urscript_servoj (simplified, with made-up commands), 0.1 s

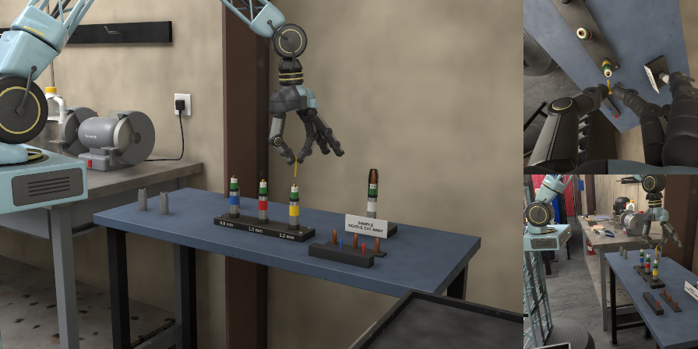R joints -5 31 -34 106 24 45 -20, 670 -240 213, 8 -4 -100, 93 -36 8, 2, tips 0 -15 175, 30 100 174, 0 10 177, -30 106 171. Torso joints 559. Camera -339 -1161 449, 68 70 -20, 72 -69 0
servoj([-0.0895, 0.5462, -0.6010, 1.8500, 0.4258, 0.7850, -0.3521])
rq_move(251)
set_thumb([0.000, -0.015, 0.175])
set_index([0.030, 0.100, 0.174])
set_middle([0.000, 0.010, 0.177])
set_ring([-0.030, 0.106, 0.171])
set_torso([0.559])

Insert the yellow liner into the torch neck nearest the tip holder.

servoj([-0.0910, 0.5535, -0.5934, 1.8519, 0.4310, 0.7783, -0.3492])
rq_move(255)
set_thumb([0.000, -0.009, 0.173])
set_index([0.030, 0.100, 0.175])
set_middle([0.000, 0.000, 0.173])
set_ring([-0.030, 0.106, 0.172])
